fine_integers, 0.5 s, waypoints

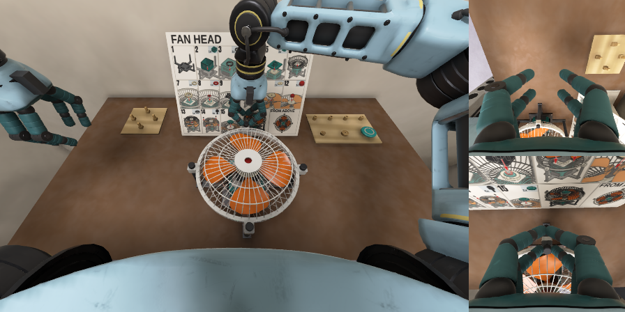R 456 -32 129, 5 -1 -100, -1 -100 0, 0, tips 19 -8 129, 19 6 128, -19 14 131, -19 -13 130. L 344 350 196, 0 0 -100, 100 -3 0, 36, tips 19 26 131, 19 -26 131, -19 -26 131, -19 26 131. Base. Head 0 57. Camera 122 2 444, 54 0 -84, 0 -100 0
45631,-3178,12869,31355,-157,779,0,1900,-751,12859,1857,565,12768,-1857,1393,13069,-1857,-1286,13033,34427,35042,19599,-22496,-21918,14,3633,1861,2630,13136,1857,-2624,13104,-1857,-2623,13120,-1857,2601,13107,0,0,0,10,9996

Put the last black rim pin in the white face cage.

45659,-3203,14603,31446,-160,41,370,1899,-985,12923,1857,412,12622,-1857,489,12675,-1857,-658,12730,34397,35017,19629,-22493,-21898,-46,3636,1862,2634,13133,1857,-2630,13098,-1857,-2614,13123,-1857,2584,13146,-17,0,0,-84,9956
